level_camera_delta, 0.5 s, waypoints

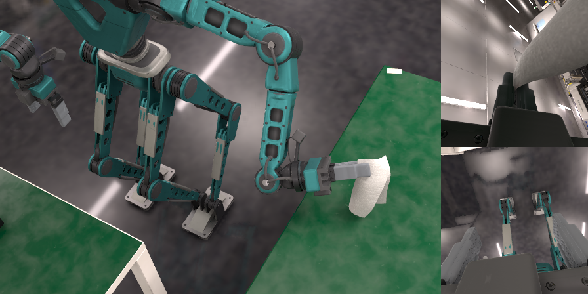R -560 1074 984, 0 100 0, -85 0 53, 94. L 178 1074 748, 97 -21 -10, 21 60 77, 6. Camera 1980, -10 79 61, 99 12 0

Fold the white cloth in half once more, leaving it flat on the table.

L512514531532506477494
